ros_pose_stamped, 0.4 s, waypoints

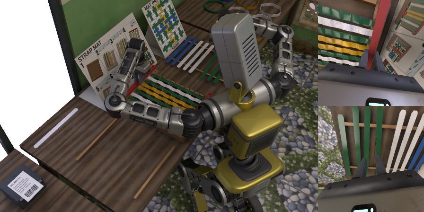R 446 -198 101, -1 0 -100, 71 70 0, 25. L 452 257 99, 0 1 -100, 88 48 0, 17. Base. Camera -579 691 1206, 58 -30 -76, -47 -89 0
right_pose: {position: {x: 0.4462, y: -0.1979, z: 0.1009}, orientation: {x: -0.386, y: -0.923, z: 0.001, w: 0.003}}
right_gripper: {position: 0.0250}
left_pose: {position: {x: 0.4516, y: 0.2568, z: 0.0990}, orientation: {x: -0.510, y: -0.860, z: -0.002, w: 0.002}}
left_gripper: {position: 0.0170}
base: {forward: 0.0000, left: 0.0000, turn_left: 0.000}

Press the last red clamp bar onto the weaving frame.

right_pose: {position: {x: 0.4462, y: -0.1977, z: 0.1013}, orientation: {x: -0.386, y: -0.923, z: 0.001, w: 0.003}}
left_pose: {position: {x: 0.4630, y: 0.2405, z: 0.0854}, orientation: {x: -0.510, y: -0.860, z: -0.001, w: 0.000}}
left_gripper: {position: 0.0000}
